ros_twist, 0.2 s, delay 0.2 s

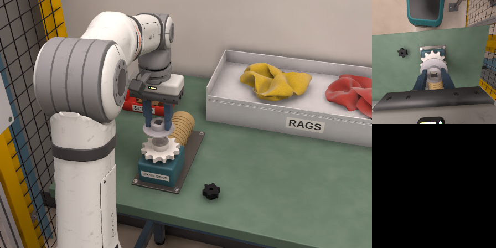R 514 135 1011, 0 1 -100, -16 99 1, 35. Camera -199 -291 1612, 72 36 -59, 44 -90 -2

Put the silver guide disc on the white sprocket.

twist: {linear: {x: -0.002, y: 0.000, z: -0.001}, angular: {x: 0.00, y: 0.00, z: 0.00}}
gripper: {position: 0.024}
